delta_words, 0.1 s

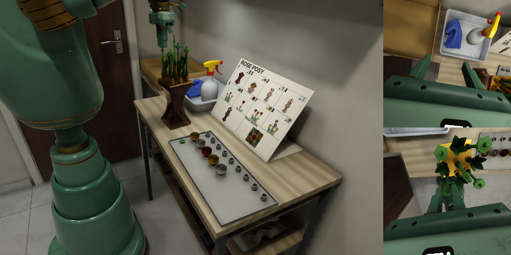R -115 235 999, -1 100 -1, 59 0 -81, 21. L -119 232 1295, 34 93 16, 42 0 -91, 70. Base. Camera 1393, 1 53 84, 100 -1 0

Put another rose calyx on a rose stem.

R down 10 near 1 close 21 L right 0 B500500500
